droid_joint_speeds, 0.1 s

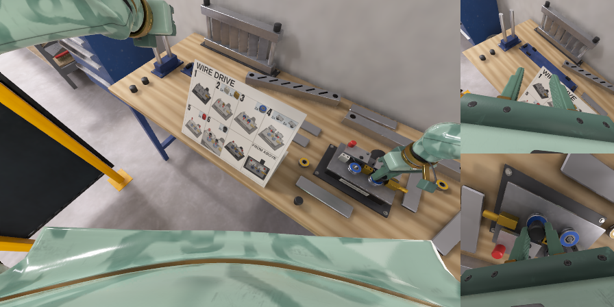R joints 77 77 -111 95 99 -63 36, 356 -481 101, 0 0 -100, -5 100 0, 27. L joints 94 46 -85 118 68 -94 -76, 565 179 429, 82 0 -57, 0 -100 0, 46. Torso joints 440. Base. Camera 103 2 660, 50 2 -87, 3 -100 0

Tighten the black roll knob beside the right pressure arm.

[-0.05, 0.00, 0.05, 0.01, -0.03, -0.01, 2.09, 0.80, 0.00, 0.00, 0.00, 0.00, 0.00, 0.01, 0.00, 0.58, 0.000, 0.000, 0.000, 0.00]
